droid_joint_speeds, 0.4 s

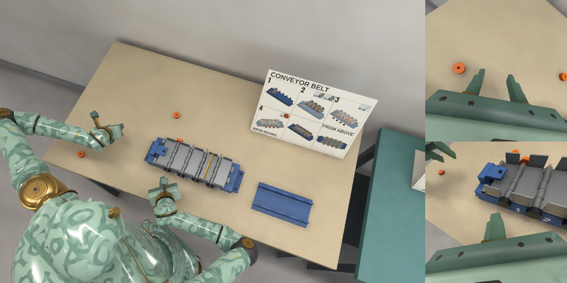R joints 64 17 -102 122 29 -74 -94, 335 106 58, 44 63 -64, 82 -57 0, 0. L joints 93 83 -123 136 50 -91 -35, 375 424 69, 48 39 -78, 70 -71 8, 48. Torso joints 350. Base. Camera 232 -245 1219, 29 24 -93, 64 -77 0

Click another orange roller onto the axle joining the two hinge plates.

[0.00, 0.00, 0.00, 0.00, 0.00, 0.00, 0.00, 1.00, -0.28, 0.02, -0.09, -0.14, -0.10, -0.55, 0.81, 0.56, 0.000, 0.000, 0.000, 0.000]
